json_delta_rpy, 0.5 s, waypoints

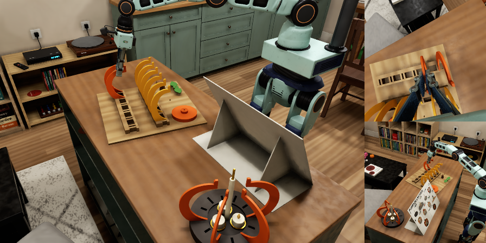R 701 -375 163, 24 -6 -97, -23 -97 0, 5. Base. Camera 1101 755 716, -45 -68 -58, -84 55 0

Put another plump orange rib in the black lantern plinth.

{"arm": {"position": {"x": 1.8, "y": 15.4, "z": 37.0}, "rotation": {"roll": -0.1, "pitch": 0.0, "yaw": 0.0}, "grip": 0.01}, "base": {"forward": -0.1, "left": 0.0, "turn_left": 0.0}}
